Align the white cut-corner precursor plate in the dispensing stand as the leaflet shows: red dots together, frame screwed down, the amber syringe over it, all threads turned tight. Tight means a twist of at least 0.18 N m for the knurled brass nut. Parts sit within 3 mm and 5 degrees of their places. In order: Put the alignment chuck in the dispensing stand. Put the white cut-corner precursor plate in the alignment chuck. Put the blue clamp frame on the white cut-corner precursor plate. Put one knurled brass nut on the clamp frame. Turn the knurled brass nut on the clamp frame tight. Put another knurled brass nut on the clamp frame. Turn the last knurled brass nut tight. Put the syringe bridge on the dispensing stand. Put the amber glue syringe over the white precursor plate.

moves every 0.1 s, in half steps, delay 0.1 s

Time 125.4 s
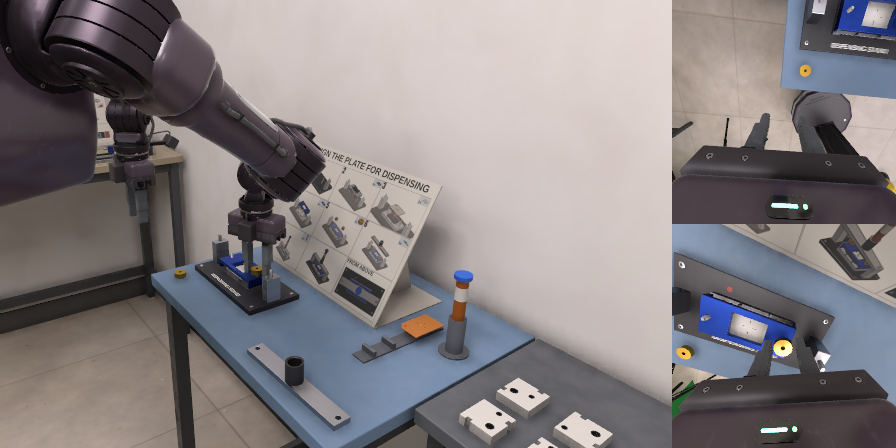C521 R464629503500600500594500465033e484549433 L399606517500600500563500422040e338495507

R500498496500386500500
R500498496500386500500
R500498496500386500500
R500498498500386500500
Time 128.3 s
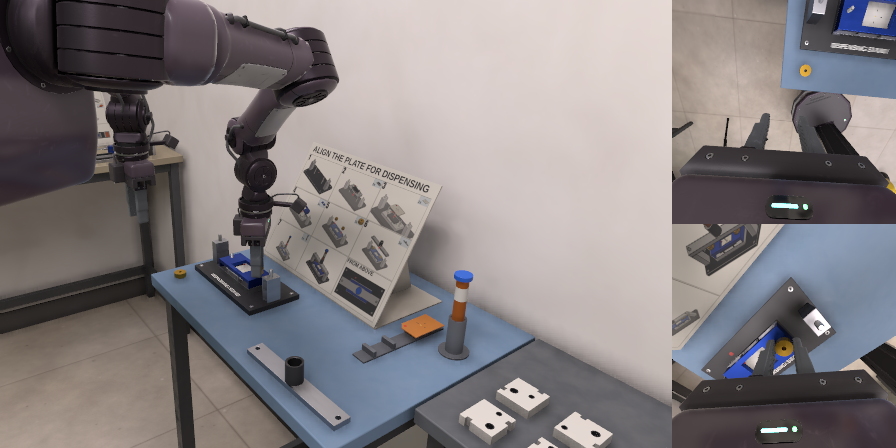C521 R464629503500600500501500400025e488518445 L399606518500600500563500422040e338495507

R500498496500596502500
R500498496500612502500
R500498496500614500500
R500498496500616500500
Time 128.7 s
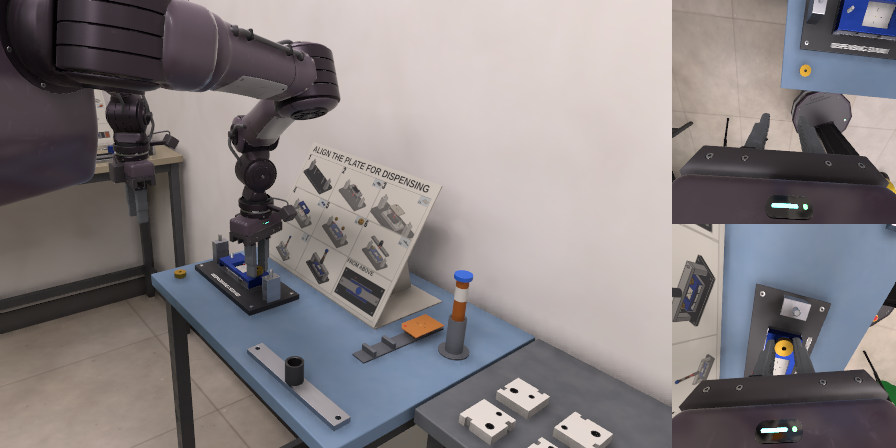C521 R464629503500600500437500422025e489523443 L399606517500600500563500422040e338495506

R500498496500614502500
R500498498500614502500
R500498498500614500500
R500498498500614500500
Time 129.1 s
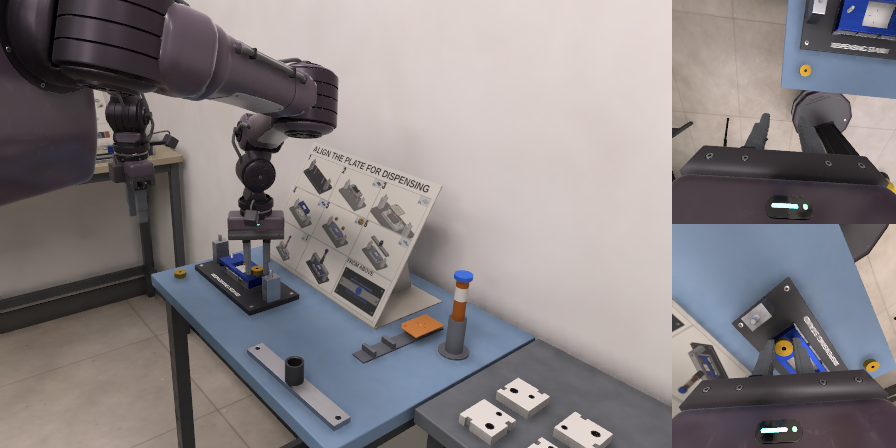C521 R464629503500600500400500498025e490529440 L399606517500600500563500422040e338495506

R502498498500614500500
R502498496500614500500
R502498496502614500500
R502498496502614500500e492516499
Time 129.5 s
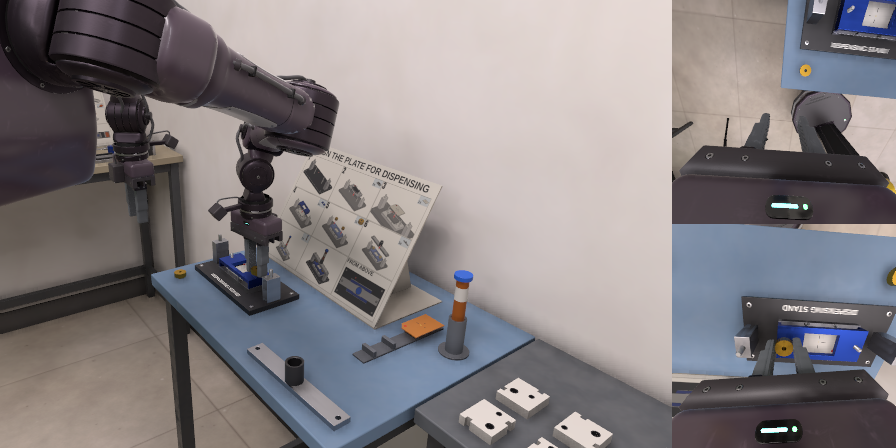C521 R463629503500600500435500576025e489535438 L399606518500600500563500422040e338495506

R502500496500614502500
R502500496500614502500
R502500496500614500500
R502500496500614500500
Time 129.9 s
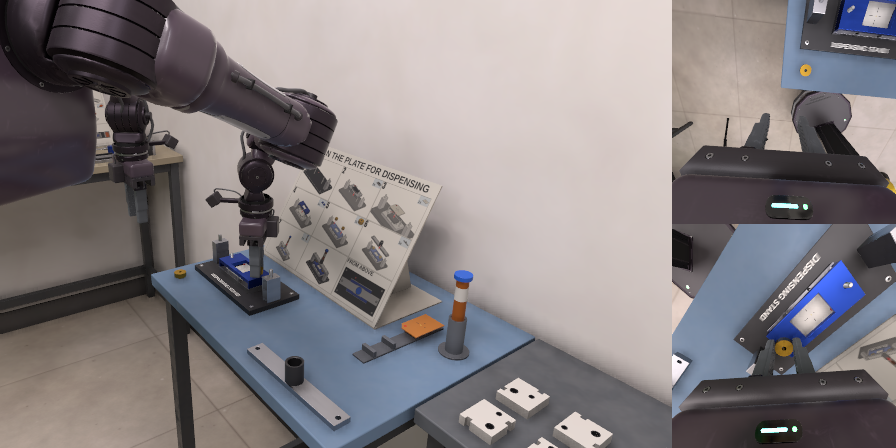C521 R463629503500600500505500600025e488539436 L399606517500600500563500422040e338495507

R502500496500614500500
R503500494500614500500
R503500494500614500500
R503500494500614500500
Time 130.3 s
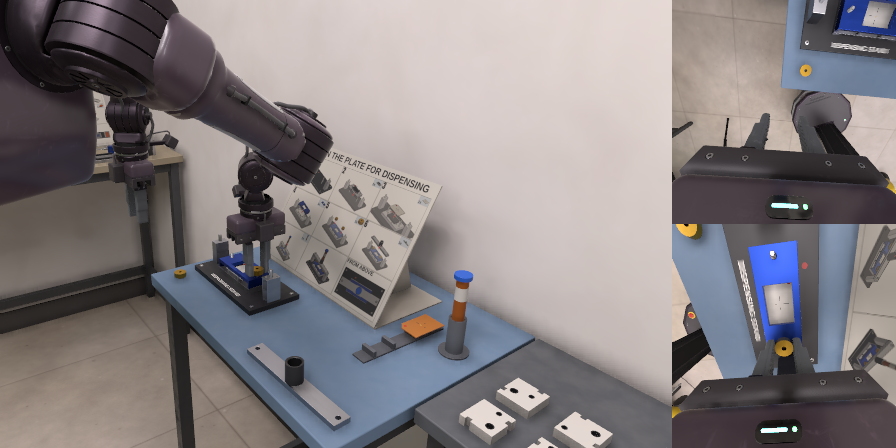C521 R463629503500600500586500551025e487544434 L399606518500600500563500422040e338495507

R503500494500614500500
R503500494500614500500
R503500494500606500510
R503500494500566500508
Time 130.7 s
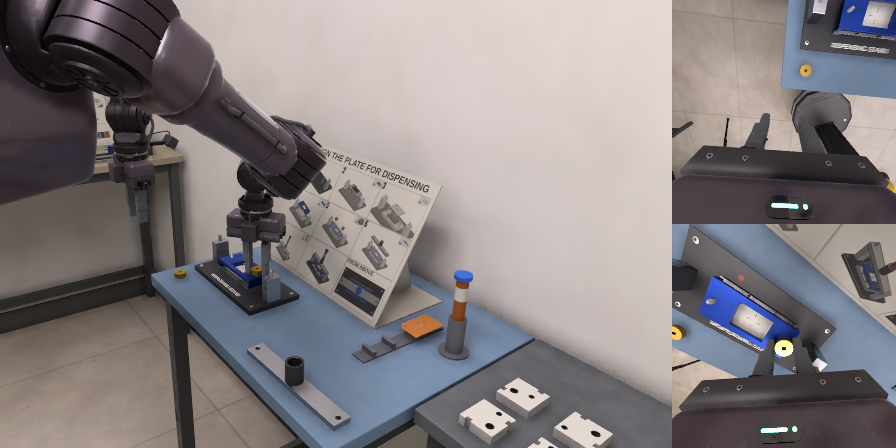C521 R464629504500600500595500468025e484549433 L399606518500600500563500422040e338495507

R501500494500522500500
hold
hold
hold
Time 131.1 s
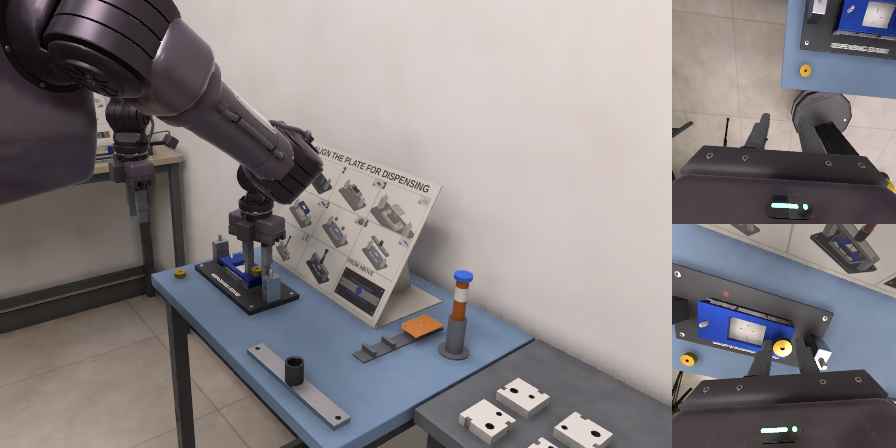C521 R464629503500600500587500450033e483550432 L399606517500600500563500422040e338495507

R498496498500492500500
R498496498500452500500
R498498498500408500500
R500498498502388500500
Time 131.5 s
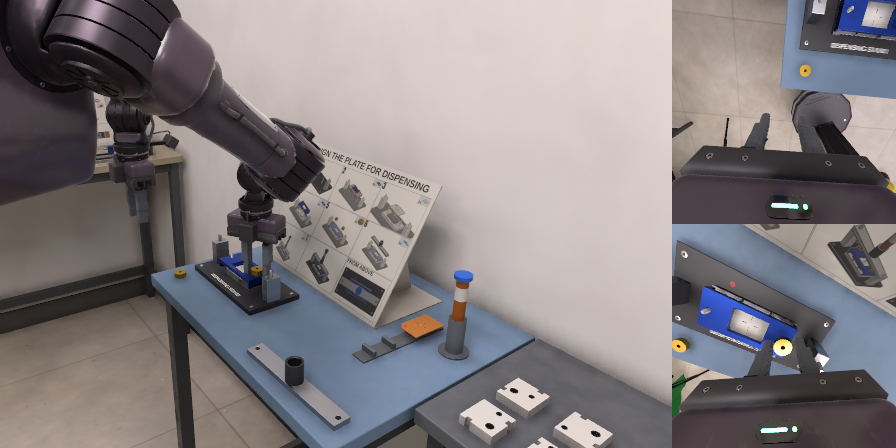C521 R464629503500600500596500474033e484549433 L399606517500600500563500422040e338495507

R500498498500386500500
R500498496500386500500
R500496498500386500500
R500498496500386500500e508472515
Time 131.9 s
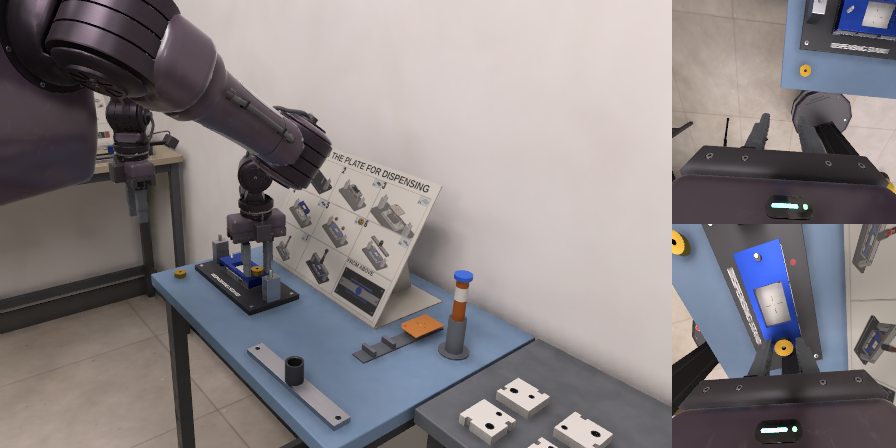C521 R464629503500600500582500557033e486545434 L399606517500600500563500422040e338495507

R500498498500386500500
R500498498502386500500
R500498496502386500500
R500498496500386498500
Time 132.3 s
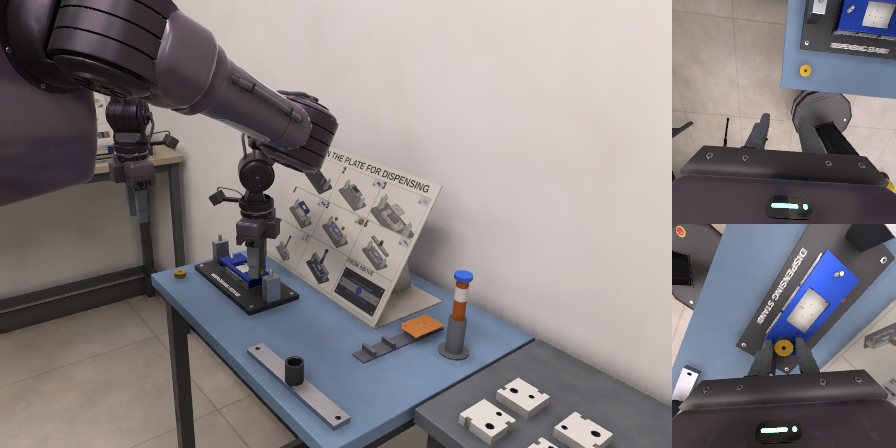C521 R464629503500600500509500600033e488540436 L399606518500600500563500422040e338495506

R500496496500386498500
R500498498500386500500
R500498498500386500500
R500498498500386500500
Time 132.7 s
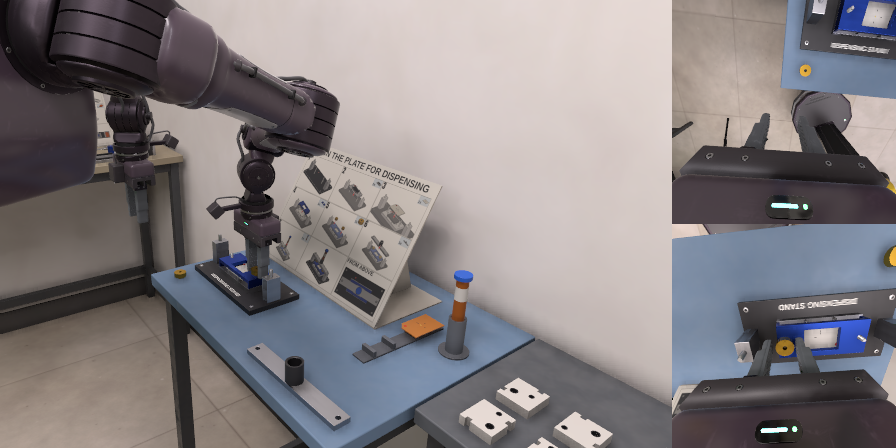C521 R464629503500600500429500571033e489535438 L399606517500600500563500422040e338495506

R500498496500386500500
R498498496502386500500
R498498496502388500500
R500498498500388500500
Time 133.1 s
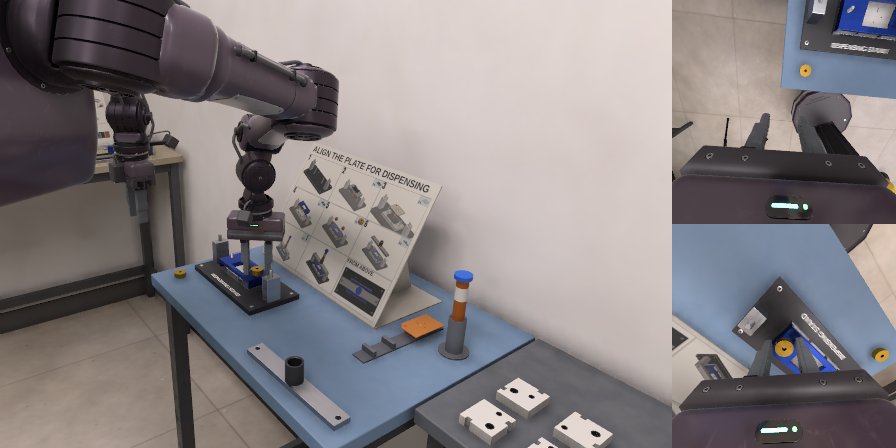C521 R464629503500600500400500491033e490530440 L399606517500600500563500422040e338495506

R500498498500386500500
R500498498500386500500
R500498496500386500500
R500496496502386500500
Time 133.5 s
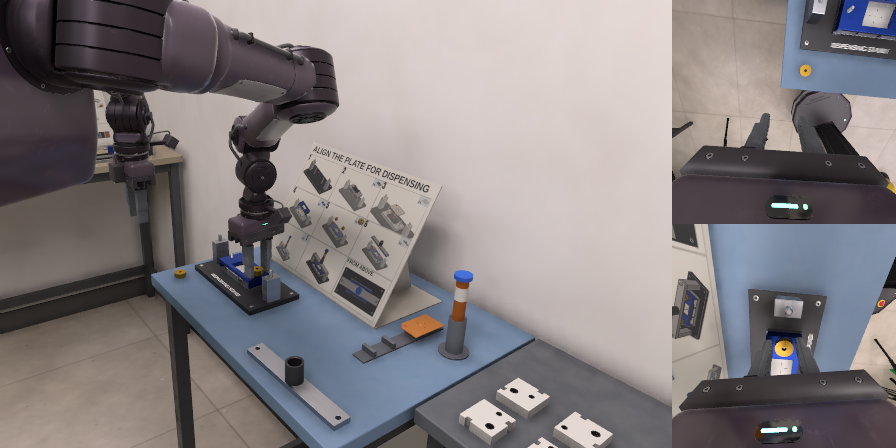C521 R464629503500600500442500418033e489524443 L399606517500600500563500422040e338495506

R500496496502394500467
R500498498500434500500
hold
R500498496500498500500
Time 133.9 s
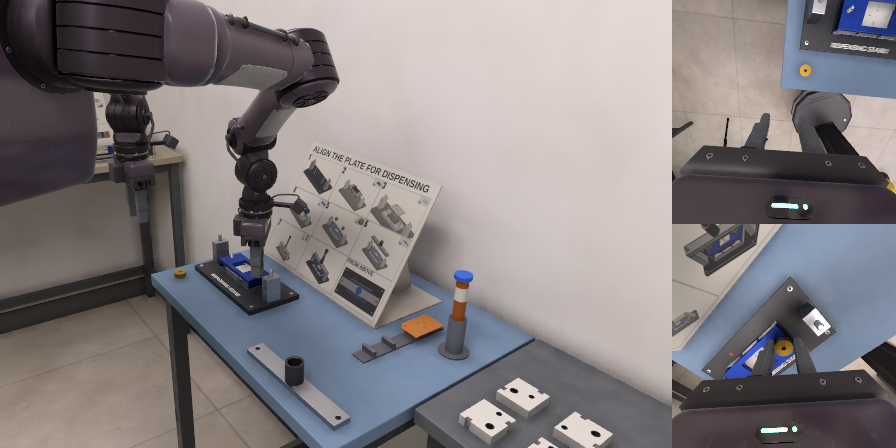C521 R464629503500600500501500400025e488519445 L399606517500600500563500422040e338495506

hold
hold
R500498496500548500500
R500498496500598500500
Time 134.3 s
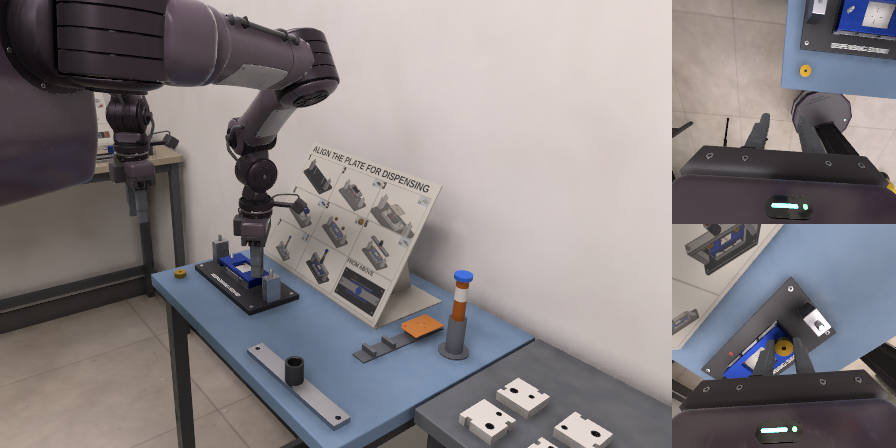C521 R464629503500600500496500400025e488518445 L399606518500600500563500422040e338495506

R500498496500614500500
R500498496500614500500
R500498496500614500500
R500500496500614502500
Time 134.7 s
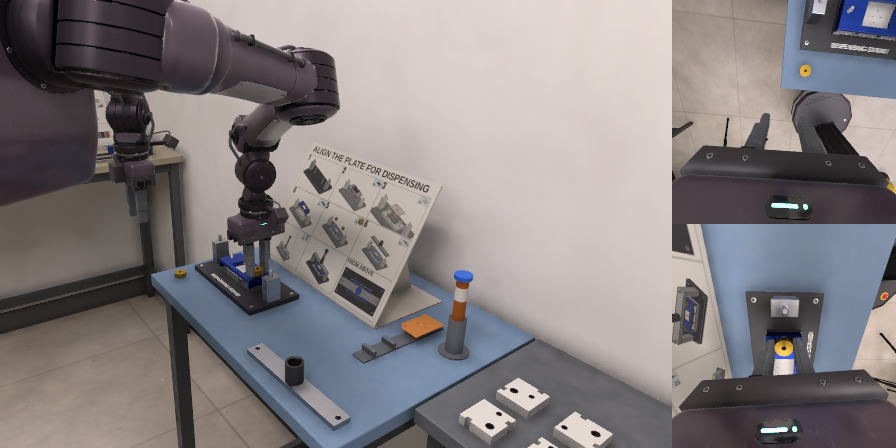C521 R464629503500600500421500438025e489525442 L399606518500600500563500422040e338495506

R500500496500614502500
R500500496500614502500
R500500496500614502500
R502500496500614502500
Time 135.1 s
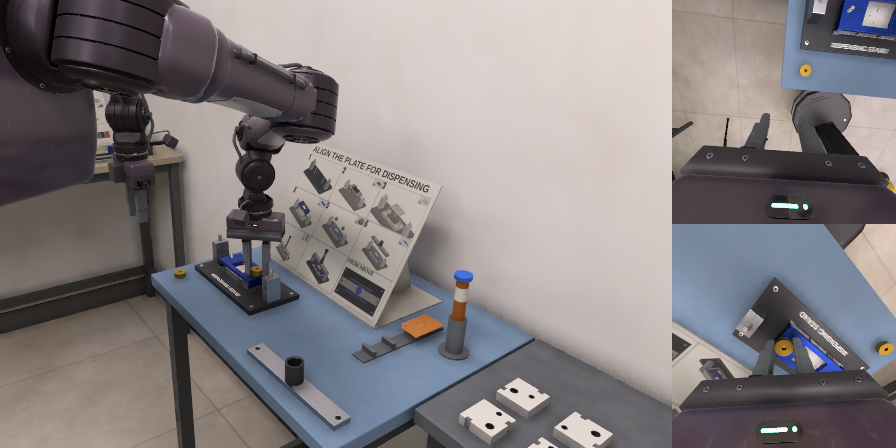C521 R463629503500600500402500520025e490531440 L399606518500600500563500422040e338495506

R502500496500614500500
R502500496500614500500e490518497
R502500496500614500500
R502500496500614500500
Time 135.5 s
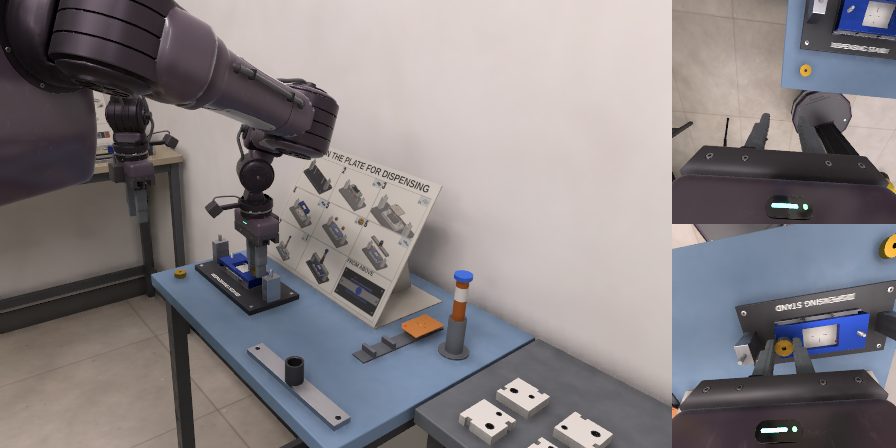C521 R463629503500600500453500588025e489536438 L399606518500600500563500422040e338495506

R502500496500614500500
R502500496500614500500
R502500496502614500500
R502500496502614500500
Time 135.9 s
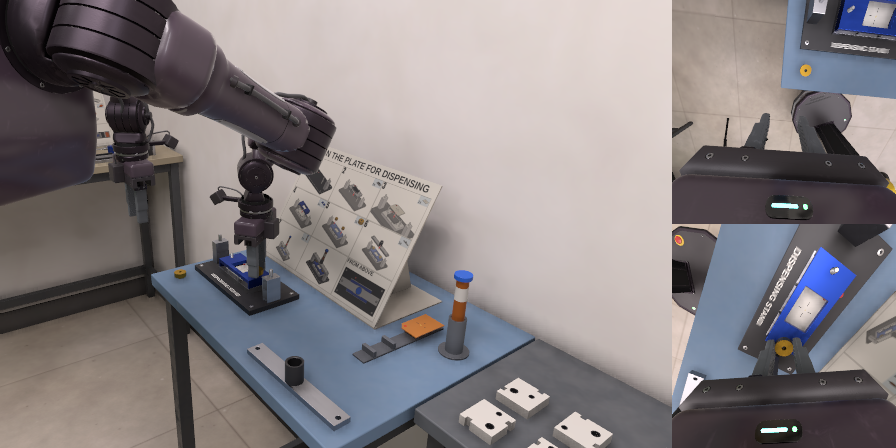C521 R463629503500600500537500593025e488541436 L399606518500600500563500422040e338495507

R502500496500612500500
R503500494500614500500
R503500494500614502500
R503500494500614502500
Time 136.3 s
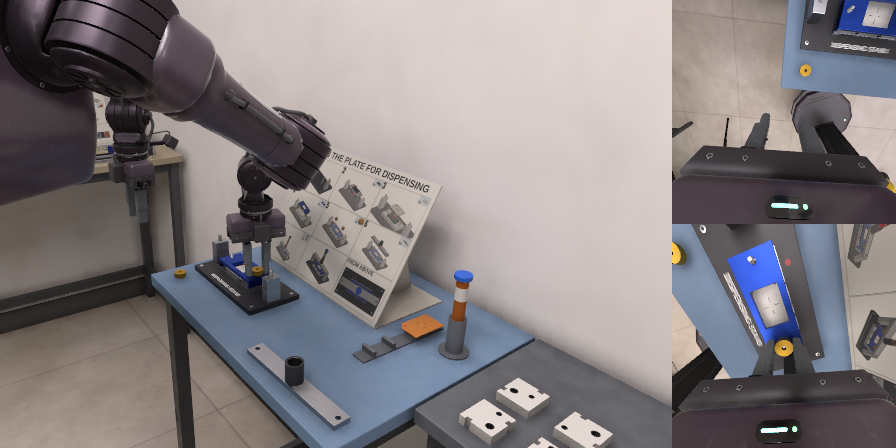C521 R463629503500600500595500531025e486546434 L399606518500600500563500422040e338495507

R503500494500614500500
R503500494500606500510
R503500494500564500508
R503500494500522500500
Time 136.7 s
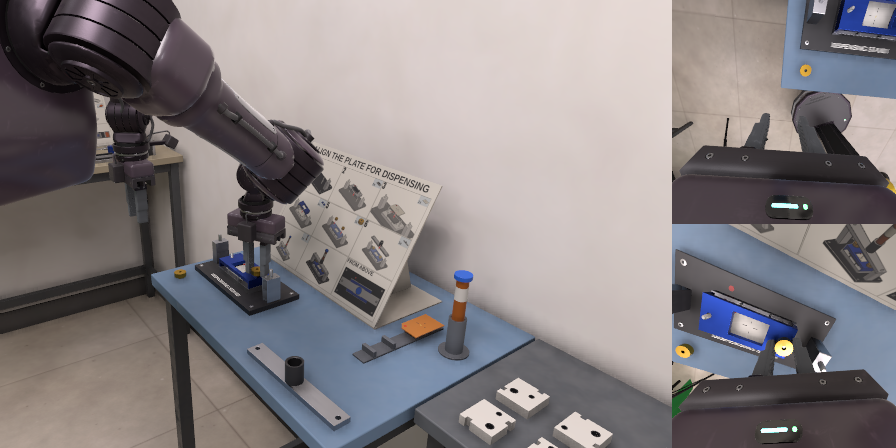C521 R464629503500600500589500454025e483550432 L399606518500600500563500422040e338495507

R500498496
R498496500502492502500
R498496500500450500500
R498498498500408500500
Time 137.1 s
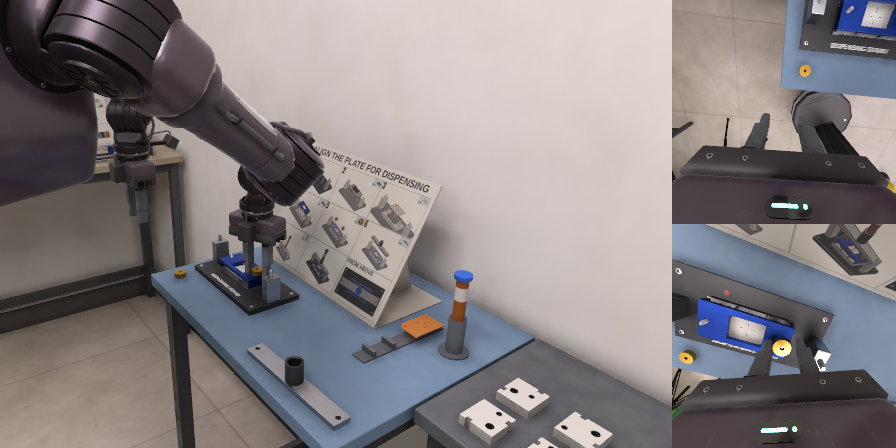C521 R464629503500600500590500457033e483550432 L399606517500600500563500422040e338495507

R498498498500390500500e511474513
R500498496500386500500
R500498496500386500500
R500498496502386500500
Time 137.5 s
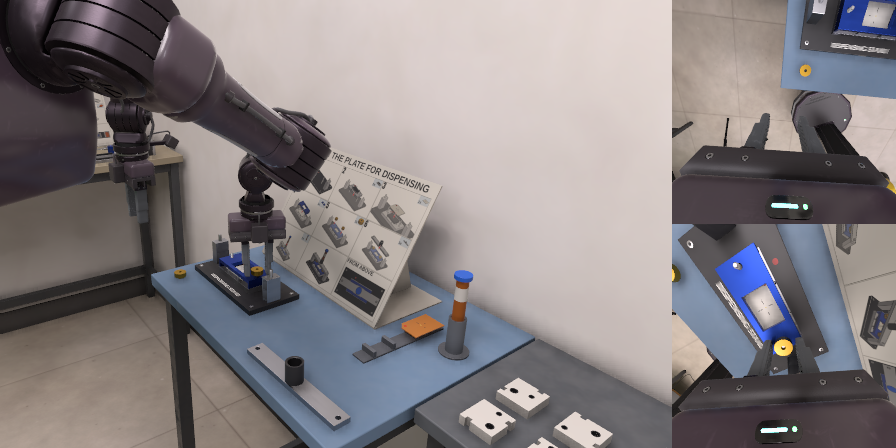C521 R464629503500600500593500538033e486546434 L399606517500600500563500422040e338495507

R500496498502386500500
R500498498500386498500
R500498498500386498500
R498498496500386500500
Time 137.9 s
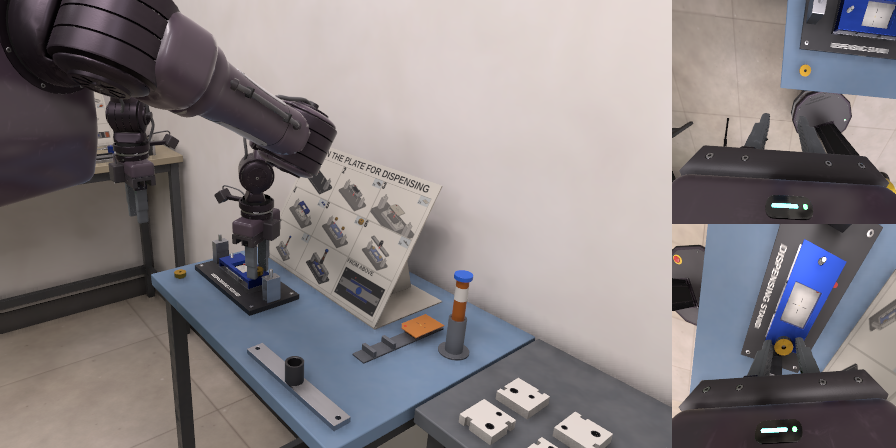C521 R464629503500600500530500595033e488542435 L399606517500600500563500422040e338495506

R500498496500386500500
R500498498500386500500
R500498498502386500500
R498498496502386500500
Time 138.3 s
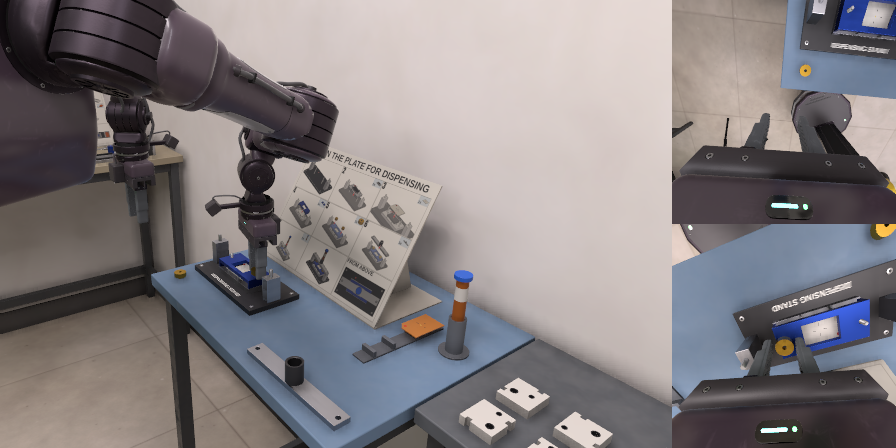C521 R464629503500600500447500585033e489537438 L399606517500600500563500422040e338495506

R500498496500386500500
R500498498500386500500
R500496498500386500500e496468514
R498496496500386500500
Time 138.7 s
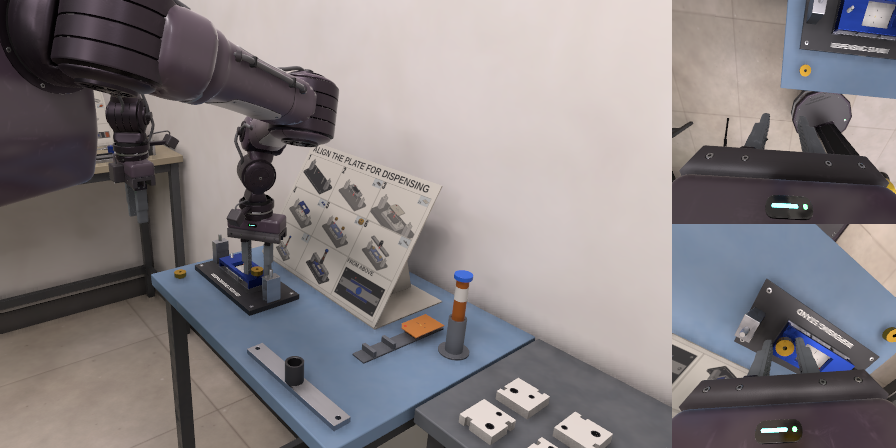C521 R464629503500600500401500513033e490532439 L399606517500600500563500422040e338495506

R500498498502386500500
R500498498502388500500
R500498496500386498500
R500498496500386498500
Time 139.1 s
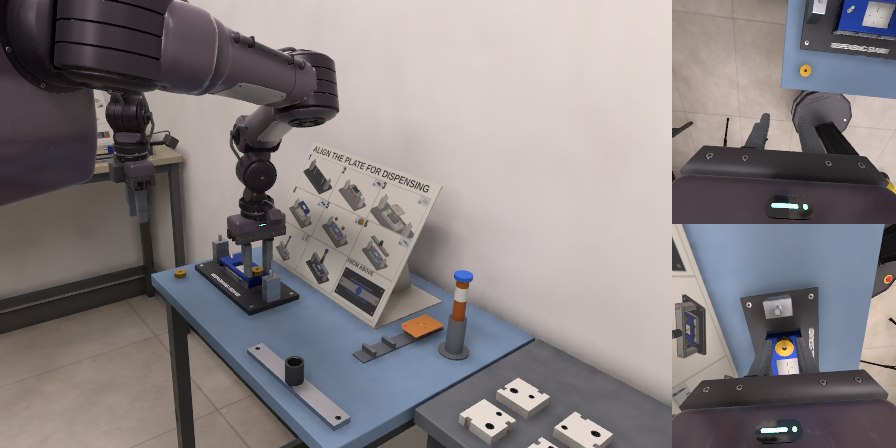C521 R464629503500600500426500433033e490525442 L399606517500600500563500422040e338495507

R498498496500386500500
R498498498500394500467
R502498498500436500500
R500498496500478500500
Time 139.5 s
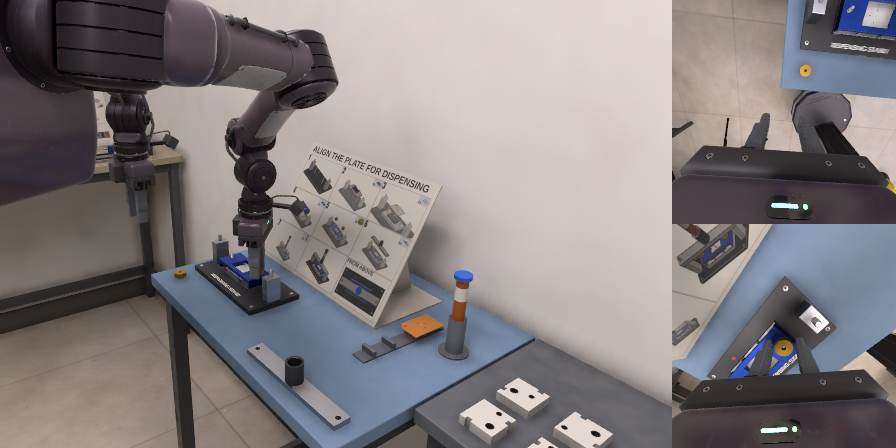C521 R464629503500600500497500400033e488519445 L399606517500600500563500422040e338495507

R500498496
hold
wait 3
R500498496500548500500
R500498496500598502500
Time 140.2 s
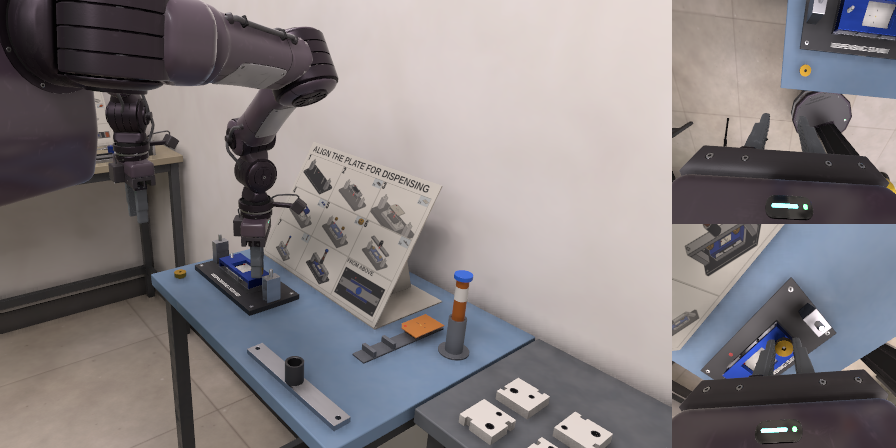C521 R464629503500600500501500400024e488518445 L399606517500600500563500422040e338495506

R500498496500614502500
R500498496500614500500
R500498498500614500500
R500498498500614502500
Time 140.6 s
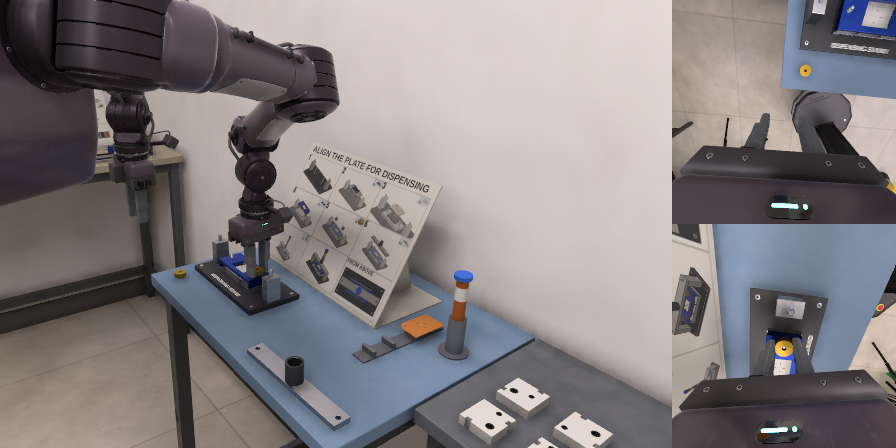C521 R464629503500600500429500430024e489525442 L399606517500600500563500422040e338495506

R500498498502614502500
R500498498502614500500
R502498498500614500500
R502498498500614502500
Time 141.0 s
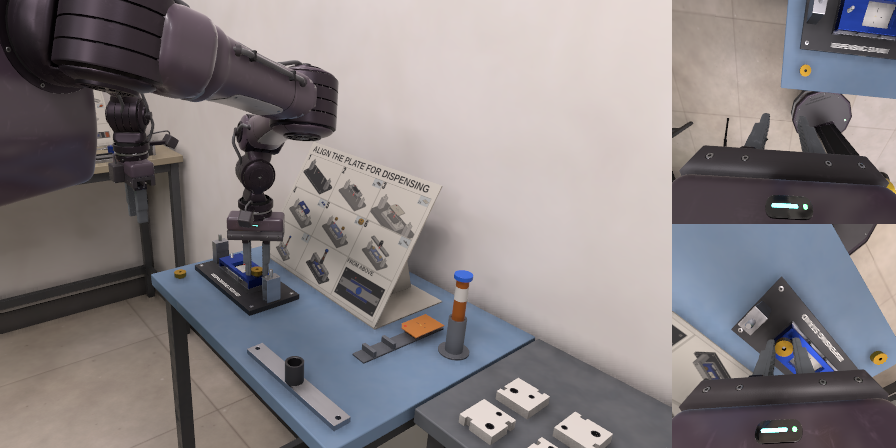C521 R463629503500600500400500510024e490531440 L399606518500600500563500422040e338495506

R502498498500614500500
R502498498500614500500
R502498496500614500500
R502498496500614500500
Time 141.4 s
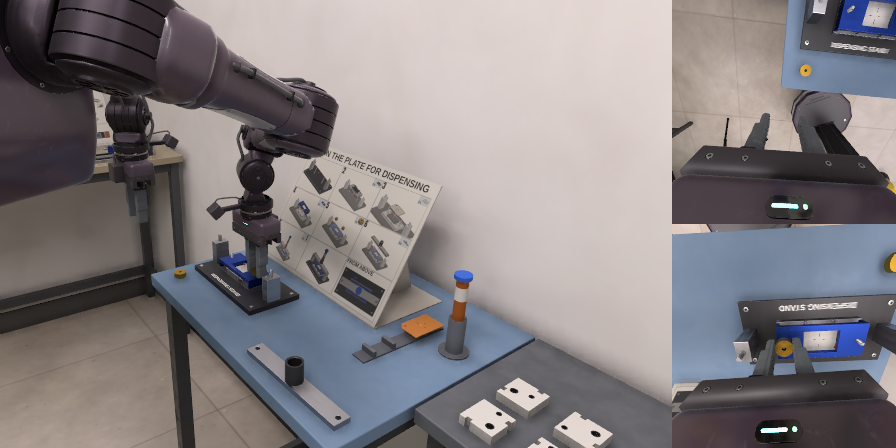C521 R463629503500600500443500582024e489537438 L399606517500600500563500422040e338495506

R502500496500614500500
R502500496500614500500
R502500496500614500500
R502500496500614500500
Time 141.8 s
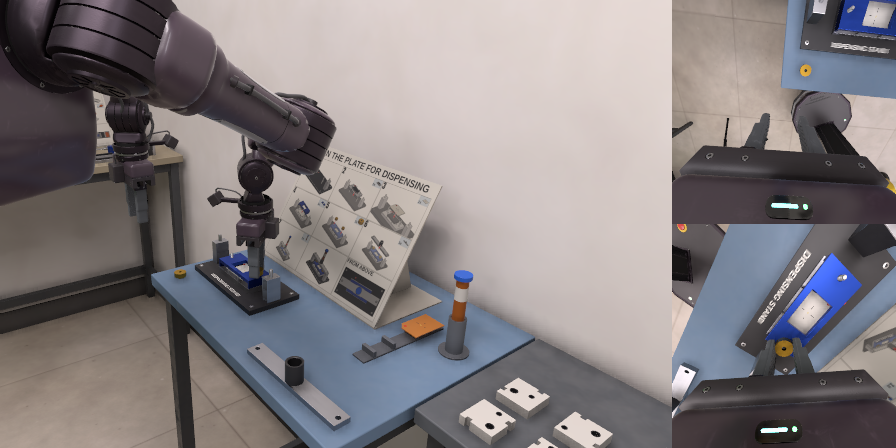C521 R463629503500600500527500596024e487542436 L399606518500600500563500422040e338495507

R503500494500614500500
R503500494500614500500e490512497
R503500494500612500500
R503500494500614500500
